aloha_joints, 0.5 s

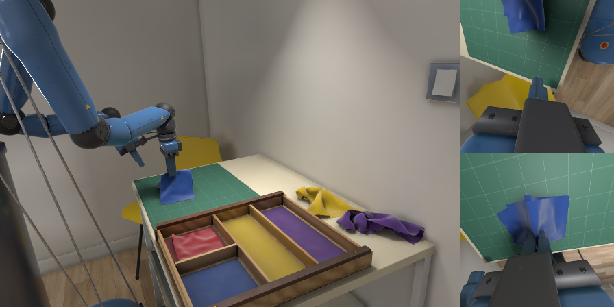R joints -40 14 80 0 -94 41, 416 71 879, 0 0 -100, -1 -100 0, 10. L joints 13 -30 119 5 -67 -105, 330 253 877, 38 0 -93, -93 1 -38, 0. Torso joints 797. Base. Camera 195 -1021 1286, 37 88 -31, 91 -41 -7
[0.225, -0.518, 2.069, 0.095, -1.172, -1.826, 0.00, -0.707, 0.239, 1.403, 0.001, -1.642, 0.718, 0.11, 0.797, 0.000, 0.000, 0.000]

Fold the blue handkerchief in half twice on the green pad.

[0.225, -0.518, 2.069, 0.095, -1.172, -1.825, 0.00, -0.705, 0.247, 1.509, 0.002, -1.756, 0.717, 0.05, 0.797, 0.000, 0.000, 0.000]
